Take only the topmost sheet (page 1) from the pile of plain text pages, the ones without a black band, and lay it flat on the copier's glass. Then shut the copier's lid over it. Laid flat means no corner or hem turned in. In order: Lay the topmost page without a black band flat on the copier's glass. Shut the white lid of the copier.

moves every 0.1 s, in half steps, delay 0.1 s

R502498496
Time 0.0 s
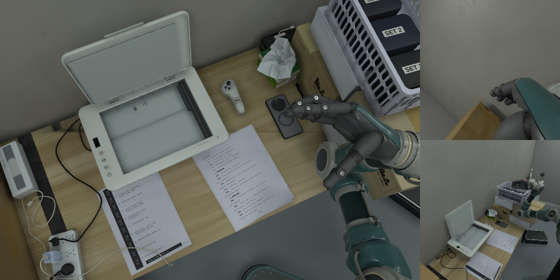C570 R537619295410493458460480589096t515488623i521606624m504606625r487607622l472604602e582708312

R502496496
R502486496e499492498
R500474496e496480498
R500460496e496466498
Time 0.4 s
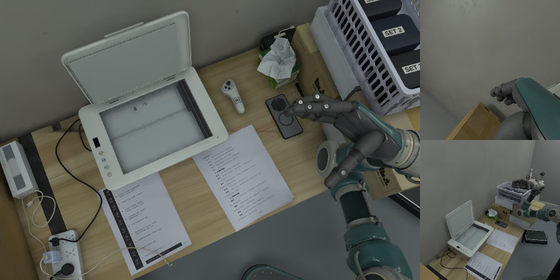C570 R537616295410493458460480589096t515488623i521606624m504606625r487607622l472604602e583705312

R501450494e500456500
R502440496e505444504
R502446496e501450502
R501452497e499456498
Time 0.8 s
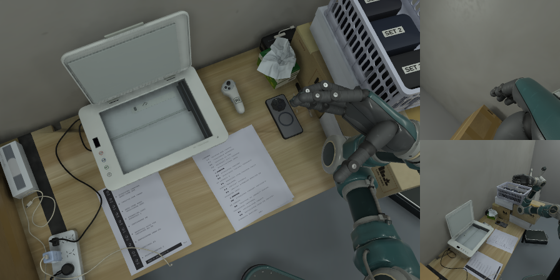C570 R537606295410493458460479589096t515488623i521606624m504606625r487607622l472604602e583694313

R501452497e499458498
R501450497e499456498
R501452494e496456498
R501454494e496458498
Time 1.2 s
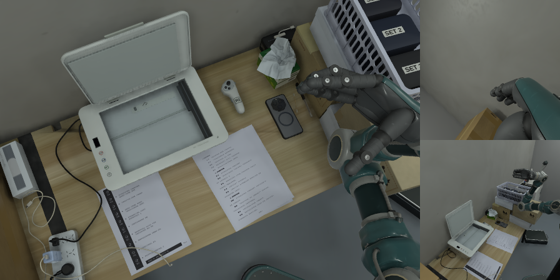C570 R537596295410493458460480589096t515488623i521606624m504606625r487607622l472604602e583685313

R501454494e497460499
R501454497e499460498
R501454497e499460498
R502456496e498462497
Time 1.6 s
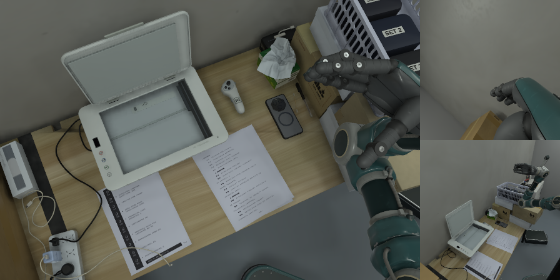C570 R537587295410493458460480589096t515488623i521606624m504606625r487607622l472604602e583676313

R502456496e495462496
R502454496e495460496
R501458494e494464494
R501468494e490474492
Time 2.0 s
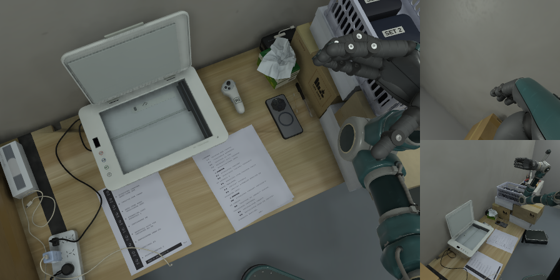C570 R537579295410493458460480589096t515488623i521606624m504606625r487607622l472604602e583667313

R500480496e491486494
hold
hold
R502498496
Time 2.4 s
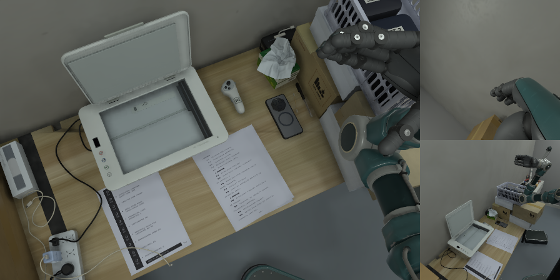C570 R537576295410493458460480589096t515488623i521606624m504606625r487607622l472604602e582665312

hold
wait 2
R500498496
R496500493501498497500
R488502489501494494500
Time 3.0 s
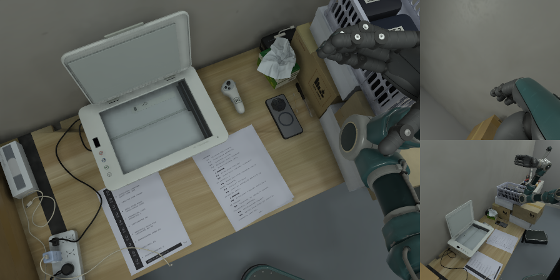C570 R536576295410493457459480589096t515488623i521606624m504606625r487607622l472604602e582665312

R479504485502492492500
R469506482502490489500
R463510479502486484500
R458516475501484483500
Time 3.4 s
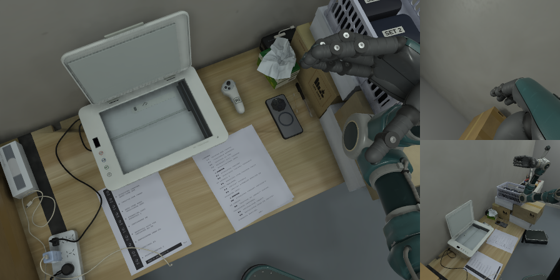C570 R531578292413501451451482586096t515488623i521606624m504606625r487607622l472604602e584663313

R451522472500480478500e518488505
R444528469499480477500e522484505
R441534467499478472500
R438542466495476470500
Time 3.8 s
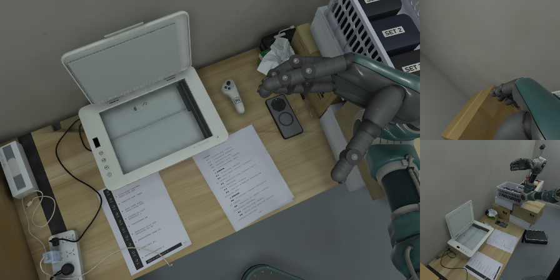C570 R520584287422514439438492578096t515488623i521606624m504606625r487607622l472604602e588660315

R435552466493474467500e522478508
R435562466491476463500e524474508
R438572466487476461500e526472507
R440582470483478459500e525470505
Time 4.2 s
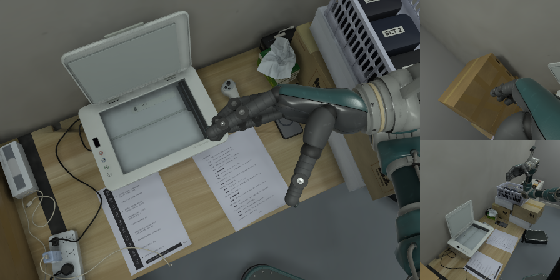C570 R507597280439526425426514565096t515488623i521606624m504606625r487607622l472604602e592654316

R442594473481480455500e525470505
R449604476477484453500e525466505
R456614480473488451500e527466504
R465622489472492449500e527464504
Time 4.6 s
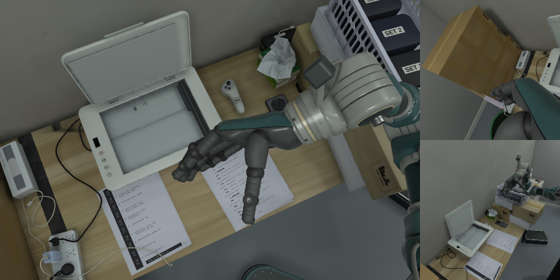C570 R497618275458529414428547551096t515488623i521606624m504606625r487607622l472604602e598646318

R475628497469496449500e525460503
R484636505468502447500e525458503
R496642512468510447500e524454501
R509648521468518447500e526448500
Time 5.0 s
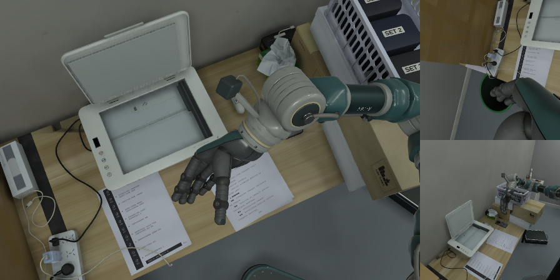C570 R494645276467522408451579536096t515488623i521606624m504606625r487607622l472604602e602639318

R521648529466524448500e528448499
R526644536464534452500e522454498
R519636540460546459500e518468498
R500624548453564468500e511486498
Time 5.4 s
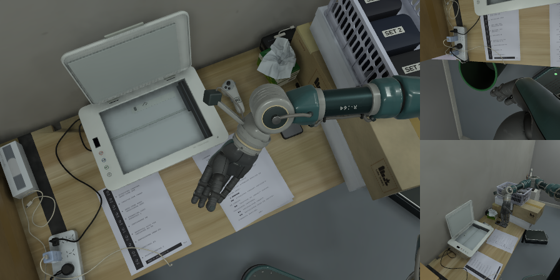C570 R498674283453510412486597519096t515488623i521606624m504606625r487607622l472604602e607630318

R480610554450578478500e504506500
R466594558453584485500e496520500
R462584563457584489500
R466580565463584491500
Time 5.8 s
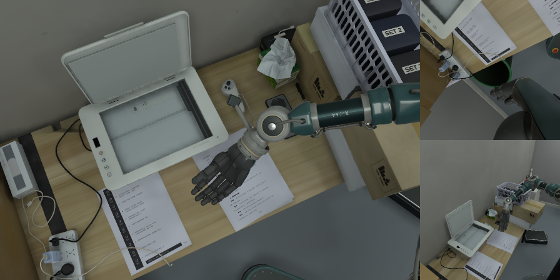C570 R491693297414494449500599488096t515488623i521606624m504606625r487607622l472604602e606634318

R479586563466582488500
R493588564470580486500
R509592561473576484500
R521594555476574482500e484532498
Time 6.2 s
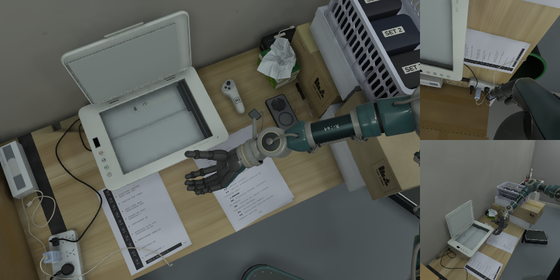C570 R489712312400497503497595468096t515488623i521606624m504606625r487607622l472604602e605642317

R533596548480570480500e486534497
R548598538483564478500e488532496
R557592530486558478500e490530495
R563584524488554477500
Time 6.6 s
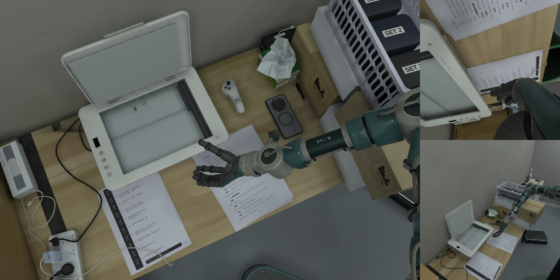C570 R498732323412513545493591459096t515488623i521606624m504606625r487607622l472604602e602648316

R567580516491550475500
R567570512494544475500
R564562504495538477500
R560552501497534481500
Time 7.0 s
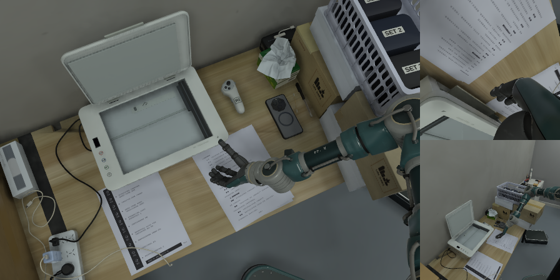C570 R512747327433529569494590456096t515488623i521606624m504606625r487607622l472604602e600654315

R556542498498528482500e491514497
R548534497499524484500e492510498
R537524498500518488500e490508499
R528518496499514491500
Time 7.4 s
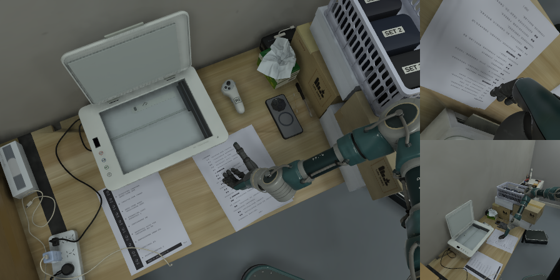C570 R522755327450536578497590456096t515488623i521606624m504606625r487607622l472604602e599656314

R519508497500508496500
R509504496501504497500
hold
hold
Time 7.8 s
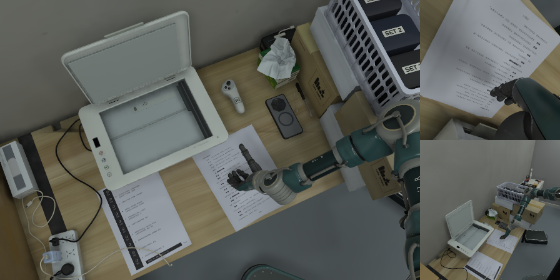C570 R525757327454537580497590457096t515488623i521606624m504606625r487607622l472604602e599657314

hold
hold
hold
R501496494
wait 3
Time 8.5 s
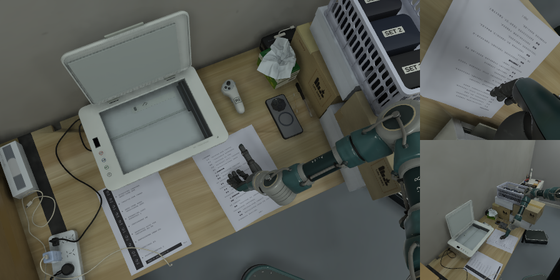C570 R525757327454537580497590456096t515488623i521606624m504606625r487607622l472604602e599657314

R502518503
R501540509
R500564514
R501570516
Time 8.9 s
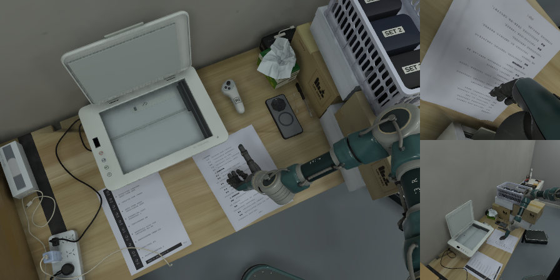C570 R525764329454537580497590457096t515488623i521606624m504606625r487607622l472604602e597661312

R503558508
R507536496
R507516486
R510506482
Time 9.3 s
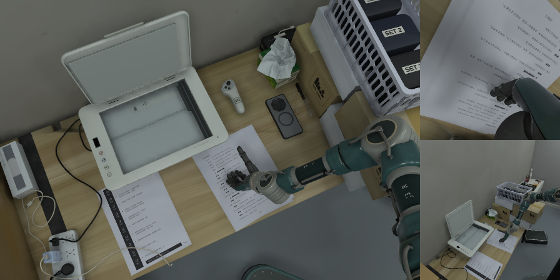C570 R526773329454537580497590457096t515488623i521606624m504606625r487607622l472604602e595667310

hold
hold
hold
R507500488
R513502480
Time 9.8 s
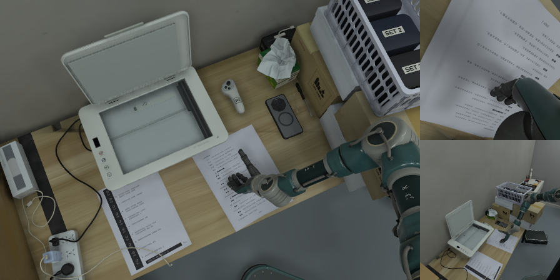C570 R526773328454537580497590456096t515488623i521606624m504606625r487607622l472604602e596668309

R511502481
hold
hold
hold
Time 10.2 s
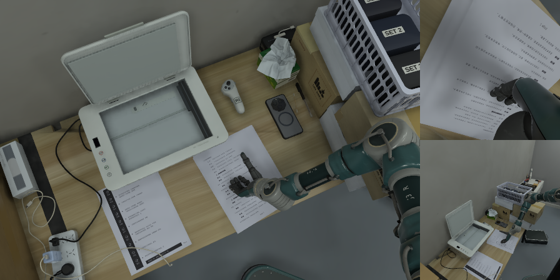C570 R528773325454537580497590456096t515488623i521605625m504606625r487607622l472604602e597668309

hold
Ri500502499
R502498496
R505498492
R509498487
R511498481i500503499
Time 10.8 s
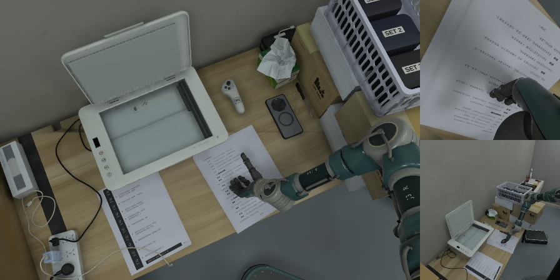C570 R528773324454538580497590456096t515488623i521603625m504606625r487607622l472604602e597668309

R514498477
R510498482
hold
Ri500501500
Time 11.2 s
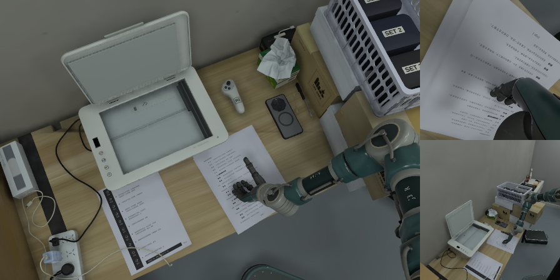C570 R530773321454537580497590456096t515488623i521605624m504606625r487607622l472604602e598668309

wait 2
R505500490
R508500483
R512500478
R513500480
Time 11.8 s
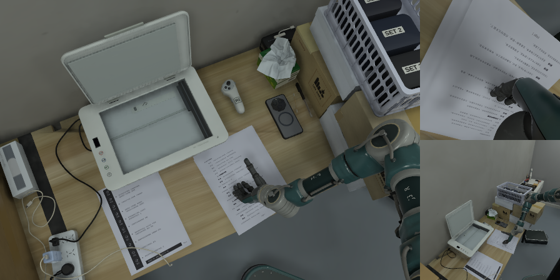C570 R531773320453537580497590457096t515488623i521605624m504606625r487607622l472604602e599669308

R509500485
R505498492
hold
Ri501502499
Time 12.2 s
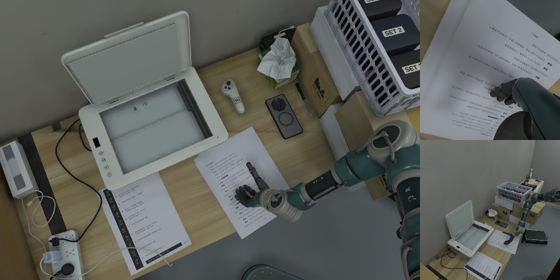C570 R532773317454537580497590456096t515488623i521605624m504606625r487607622l472604602e599669308

hold
R503500493
R507500488i500501500
R511500481
R515498479
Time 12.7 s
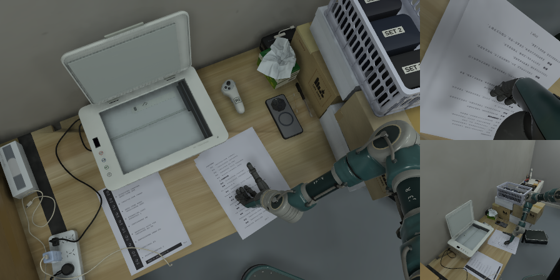C570 R533773316453537580497590456096t515488623i521605624m504606625r487607622l472604602e600669308

R511498481i500502499
hold
hold
Ri500502499
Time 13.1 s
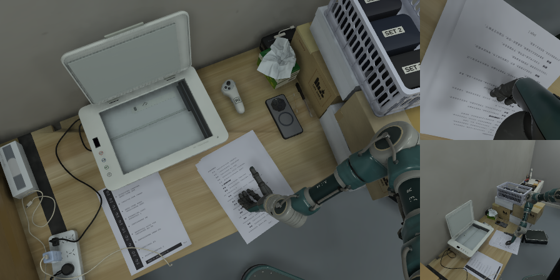C570 R535773314454537580497590456096t515488623i521603625m504606625r487607622l472604602e600669308

hold
Ri500503499
R501498497
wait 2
R502498496
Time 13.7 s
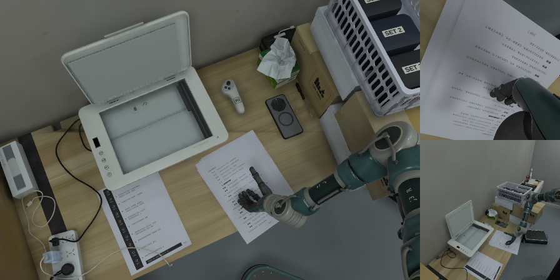C570 R534773313454537580497590456096t515488623i521604625m504606625r487607622l472604602e600669308

hold
R504498495
hold
hold
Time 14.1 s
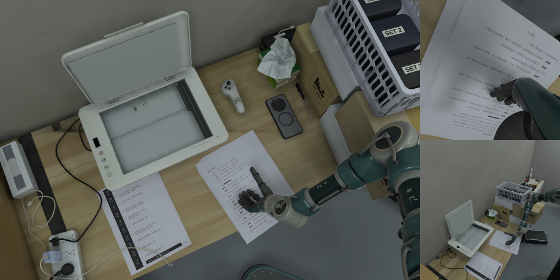C570 R535773313454537580497590456096t515488623i521604625m504606625r487607622l472604602e601669308

hold
R503500493
R505500490
R506500487
R505500490
R505500492
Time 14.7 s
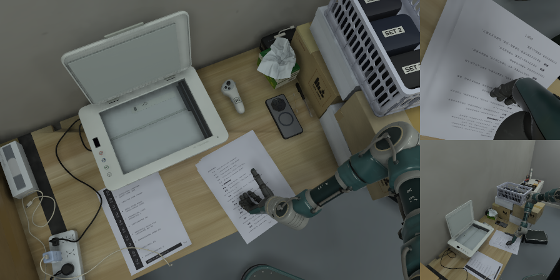C570 R536773312453537580497590456096t515488623i521604625m504606625r487607622l472604602e601669307

hold
hold
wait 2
R505498492
R507498488
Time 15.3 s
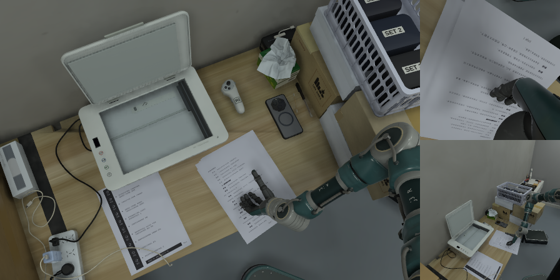C570 R536773311454537580497590456096t515488623i521604625m504606625r487607622l472604602e601669307

R507500488
hold
hold
hold
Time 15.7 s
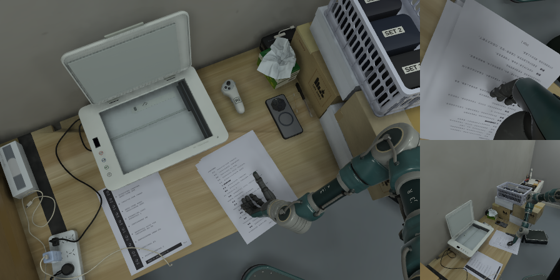C570 R537773310454537580497590456096t515488623i521604625m504606625r487607622l472604602e602670307

R505498492
R507498488
R507498488
hold
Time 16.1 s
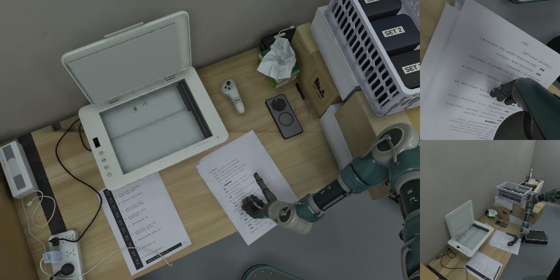C570 R538773308454537580497590456096t515488623i521604625m504606625r487607622l472604602e602670307

hold
hold
R505494492t500502500i500499500r500495500l500497502
R511488481t500507502i500496501m500498500r500493500l500495503
R522484464500498496500t500504501i500496500m500495500r500496500l500497502
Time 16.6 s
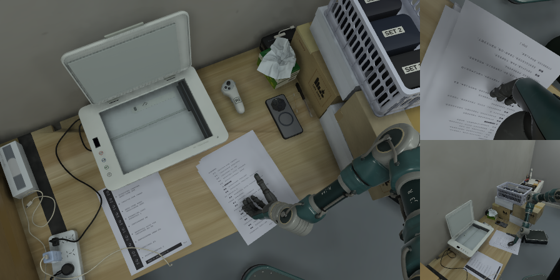C570 R539772307454537580497590456096t515490624i521600626m504606625r488602622l472602604e603669307

R532486451500496493500t500507501i500496499m500490500r500494500l500495502
R538494440501492487500t500511500i500495499m500488500r500490500l501492503
R542506432502488484500t500511500m500488500r500488500l501490504
R543512430500488481500t500510500i500492499m500488500r500488500l500492502
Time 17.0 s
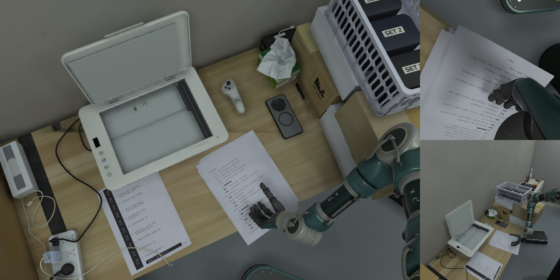C570 R545771298453540578505590456079t515500625i521593626m504595625r488594622l473592608e604670306

R543514430500488481500t500511500i500490500m500488500r500488500l499493500
R541514431500488481500t500511500i500490500m500488500r500488500l499492499
R541520431500488481500t500510500i500489500m500488500r500488500l499494499
R532530443500492486500t500509500i500489500m500489500r500495500l500492499
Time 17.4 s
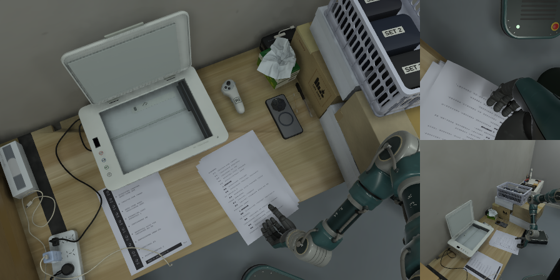C570 R553774284452547574520588457053t515513625i521582626m504580625r488579622l473580609e605675303

R523544459500494488500t500509500i500489500m500495500r500495500l500495500
R510554482500496493500t500503500i500494500m500496500r500496500l500495500
R498558501t500504500i500496500m500497500r500496500l500497500
R488544518t500503499i500497499m500498499
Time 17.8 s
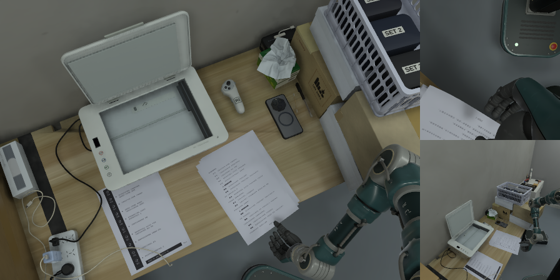C570 R557783277452550572528587458035t515521625i521571626m504571625r488572622l472574609e603682297

R480524525t500509498i500495499m500498499r500499500
R482506524t500501500i501500500m500499500
R488500518m500500501
R494498509t500497501
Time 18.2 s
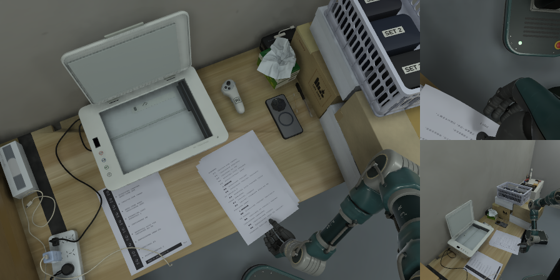C570 R554788282452550572528587458027t515526624i521568625m504569625r488570622l472572609e601682298

Ri500501500
hold
hold
R501494497t500502500i500498500m500498500r500495500l500495500
R502488496t500505499m500498499r500493500l500493500
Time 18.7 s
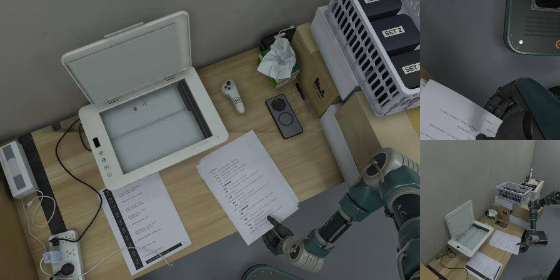C570 R553788282452550572528586458030t515524625i521569625m504569626r488570622l472572609e601682298

R504484495t500503500m500497500r500498500l500498500
R504486495t500505500i500495500m500495500r500496500l500496500
R501490494i500495500r500496500l500495500
Rt500504500i500495500m500495500r500495500l500495500
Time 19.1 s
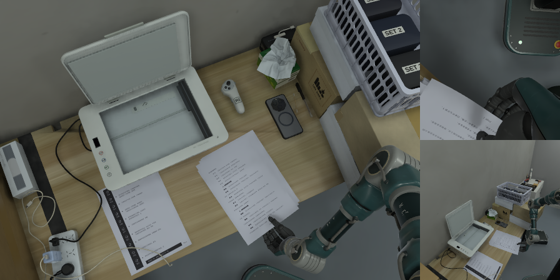C570 R553785282452550572528586458021t515529624i521565625m504565625r488564622l472566609e602681299

Rt499500500i500499500m500499500r500496500l500497500
R500500500t500505499i500497499m500498499r500496500l500496500
Rt500501500i500497500m500498500r500498500l500498500
Rt500504500i500495500m500495500r500494500l500495500
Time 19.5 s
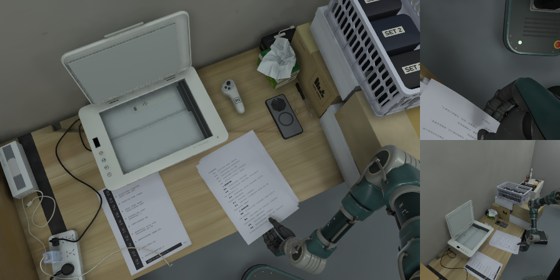C570 R553785282452550572528586458014t515533624i521561625m504562625r488559622l472560609e602680299

Rt500503500l500495500
Rt500504500i500495500m500495500r500494500l501495500
Rt500504500i500495500m500495500r500494500l501495500
Rt500504500i500495500m500495500r500494500l500495500
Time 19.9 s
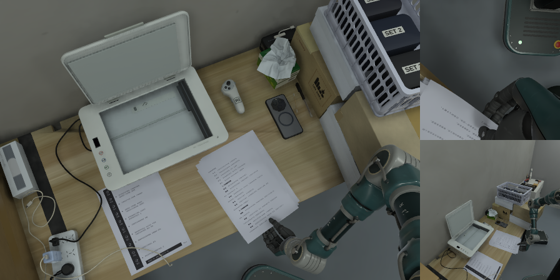C570 R553785282452550572528586458005t515536624i521556625m504556625r488553622l472555609e602680299

Rt500504500i500495500m500495500l500495500
Rt500504500i500495499m500495500
Rt500504500i500494499m500495500
Rt500505500m500495500
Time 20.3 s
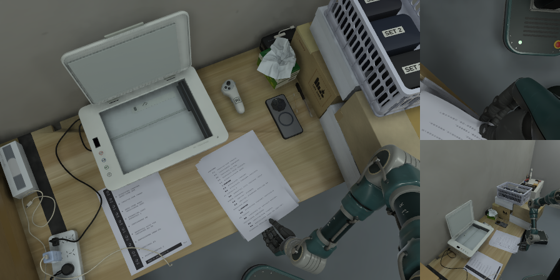C570 R553785282452550572528586458000t515540625i522551626m504550626r488548622l472550609e602680299

Rt500506500
Rt500507499
Rt500507497m500497498
Rt501511495i498493497m500496497
